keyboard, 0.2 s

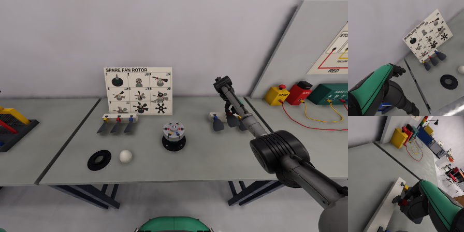R 327 453 503, 0 100 0, 100 0 2, 3, tips 15 34 124, 16 58 125, 6 45 63, -11 42 56, -22 42 51. L -498 165 220, 0 100 0, 0 0 -100, 96, tips 15 12 123, 21 -106 124, 4 -106 125, -13 -107 122, -28 -104 102. Base. Head 0 39. Camera 536, 0 69 73, 100 0 0

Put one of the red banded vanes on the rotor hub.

R> a11 r7 s6 q4 x3
